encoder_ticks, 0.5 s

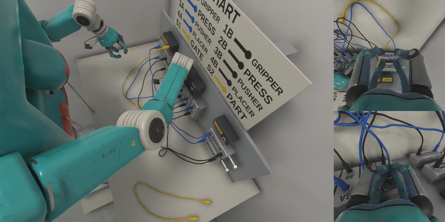R joints 55 -7 -42 42 42 -65 1, 513 82 131, 14 33 -93, 71 62 33, 6, tips 0 -7 121, 8 0 122, 0 12 124, -14 0 124. L joints -5 25 -16 137 14 -100 -17, 332 280 201, 43 0 -90, -64 71 -31, 30, tips 0 22 123, 22 0 123, 0 -22 123, -22 0 123. Torso joints 682. Base. Camera 237 -331 764, 26 40 -88, 91 -40 9
2673,1967,1570,2524,2528,1311,2062,6,0,-7,121,8,0,122,0,12,124,-14,0,124,1988,2335,1871,3612,2203,913,1853,30,0,22,123,22,0,123,0,-22,123,-22,0,123,682,0,0,2048

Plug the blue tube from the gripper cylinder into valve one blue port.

2649,1982,1563,2579,2515,1295,2081,0,0,6,113,-13,0,107,0,-14,107,12,0,107,1987,2335,1871,3613,2202,912,1853,30,0,23,124,22,0,123,0,-22,123,-22,0,123,682,0,0,2048
